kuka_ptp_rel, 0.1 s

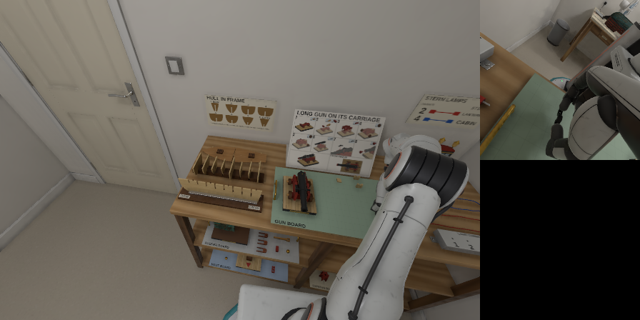R joints 31 50 70 -54 114 119, 504 -357 822, 0 -1 -100, -100 6 0, 17, tips 24 39 155, 25 92 157, 9 64 89, -15 61 80, -31 59 72. Torso joints 467. Base. Camera 23 165 1538, 71 9 -70, 13 -99 0

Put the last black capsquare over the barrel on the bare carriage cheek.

PTP_REL {A1 -0.58, A2 -1.76, A3 1.13, A4 -0.99, A5 0.40, A6 -1.58}
GRIP(2.0)
